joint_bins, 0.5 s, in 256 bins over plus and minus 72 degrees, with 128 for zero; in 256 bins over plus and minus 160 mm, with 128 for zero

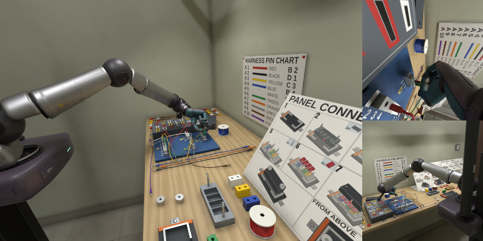R joints -26 76 23 49 -90 77 55, 684 216 57, 1 -78 -62, 100 0 1, 0, tips 17 40 105, 20 49 106, 6 44 65, -10 42 58, -22 41 53. Torso joints 663. Base. Camera 482 -495 405, 13 93 -35, 98 -18 -12

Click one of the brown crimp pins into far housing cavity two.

128 128 128 128 128 128 128 0 128 127 129 128 129 129 128 128 130 128 128 130 128 127 130 128 128 128 128
